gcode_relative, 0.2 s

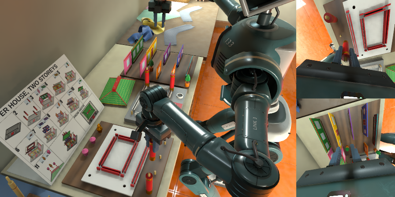R 471 -333 233, 0 0 -100, -100 0 0, 30. L 300 373 125, 0 0 -100, 86 -51 0, 21. Base. Camera 170 835 749, 23 -72 -65, -95 -30 0

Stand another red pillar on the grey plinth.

T2 G91 G1 X26.1 Y-34.5 Z7.8 A0.0 B0.0 C0.0 S0.0
